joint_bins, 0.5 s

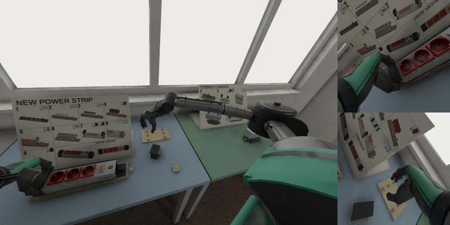R joints 85 68 -83 108 67 -52 29, 549 -247 106, 0 1 -100, 95 30 0, 42, tips 15 18 124, 23 75 126, 6 75 125, -10 40 66, -22 39 59. L joints 95 58 -104 109 53 -46 50, 539 174 48, 0 0 -100, -95 31 0, 52, tips 15 -12 124, 24 -79 125, 6 -79 125, -10 -43 56, -22 -42 51. Torso joints 219. Base. Camera 142 -53 509, 66 -51 -55, -57 -82 9

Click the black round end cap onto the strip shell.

139 125 139 98 159 118 90 111 128 128 128 128 128 128 128 128 128 128 128 128 128 128 128 139 130 124 134 134 124 127 147 126 149 131 129 118 129 128 118 130 128 128 128 128 128 128 128 128 128 128
